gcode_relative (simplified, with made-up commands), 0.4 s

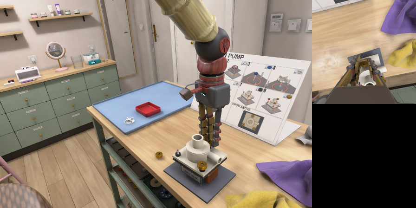R 632 -71 101, 1 0 -100, -25 -97 0, 23. Camera 209 -385 466, 54 73 -42, 77 -63 -11

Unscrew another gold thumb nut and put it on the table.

G91 G1 X-1.1 Y4.4 Z-0.5 A-0.2 B-0.1 C26.8 S37.8
